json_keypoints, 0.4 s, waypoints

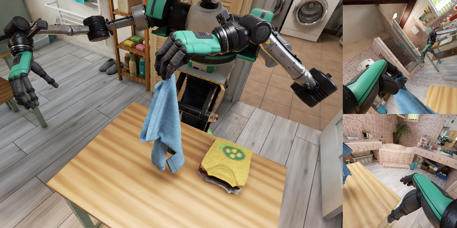R 625 -314 294, -6 50 -87, 92 36 15, 96, tips 15 -12 123, 21 106 124, 4 106 125, -13 107 122, -28 104 102. L 530 60 462, 36 -44 -82, -53 63 -57, 0, tips 15 -42 123, 20 -58 126, 4 -56 126, -13 -50 122, -28 -51 109. Base. Camera 922 263 745, -65 -29 -70, -46 89 6
{"right": {"points": [631.6, -373.2, 397.8, 571.5, -334.8, 285.2, 678.3, -292.7, 302.3], "thumb": [15.0, -12.0, 123.1], "index": [21.1, 105.7, 124.2], "middle": [4.0, 106.2, 125.3], "ring": [-12.5, 106.7, 121.6], "little": [-28.2, 104.4, 102.2]}, "left": {"points": [486.2, 112.9, 560.5, 524.4, 66.6, 456.1, 535.1, 53.8, 467.6], "thumb": [15.4, -42.0, 122.8], "index": [19.9, -58.3, 126.0], "middle": [4.5, -56.2, 126.0], "ring": [-13.0, -50.5, 122.2], "little": [-28.0, -51.3, 109.0]}, "base": [0.0, 0.0, 0.000]}

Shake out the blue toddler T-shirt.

{"right": {"points": [646.7, -280.3, 432.6, 574.4, -254.8, 323.6, 661.5, -181.1, 344.8], "index": [21.1, 105.6, 124.3], "middle": [3.9, 106.2, 125.3], "ring": [-12.6, 106.7, 121.6]}, "left": {"points": [485.9, 113.2, 560.6, 524.2, 66.7, 456.3, 534.7, 54.1, 467.7], "thumb": [17.9, -64.5, 112.4], "index": [19.6, -40.4, 118.9], "middle": [4.5, -47.5, 122.1], "ring": [-12.6, -50.5, 121.3]}, "base": [-0.1, -0.2, -0.001]}
